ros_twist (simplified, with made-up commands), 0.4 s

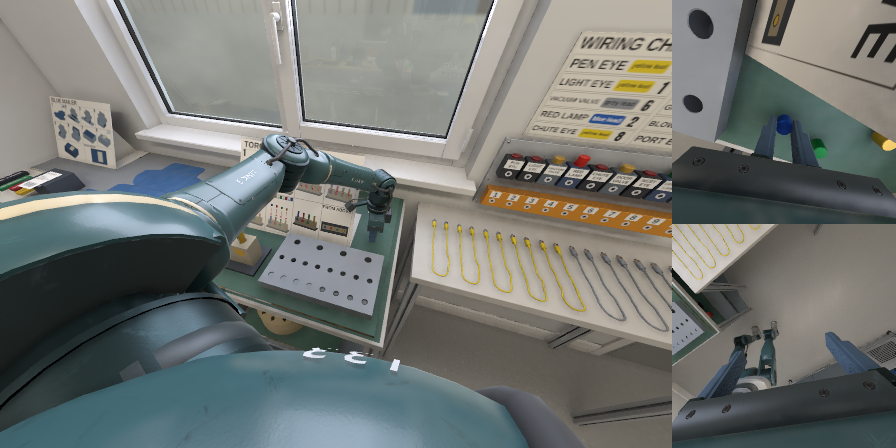R 380 -336 499, 0 0 -100, 0 -100 0, 110. L 577 268 37, -1 0 -100, 88 48 -1, 20. Base. Head 38 44. Camera 94 50 591, 57 44 -70, 61 -79 0

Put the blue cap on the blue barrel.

right_twist: {linear: {x: 0.000, y: 0.000, z: 0.000}, angular: {x: 0.00, y: 0.00, z: 0.00}}
right_gripper: {position: 0.110}
left_twist: {linear: {x: -0.001, y: 0.001, z: 0.180}, angular: {x: 0.00, y: -0.01, z: 0.15}}
left_gripper: {position: 0.014}
cmd_vel: {linear: {x: 0.000, y: 0.000}, angular: {z: 0.000}}
head: {pan: 0.00, tilt: 0.00}
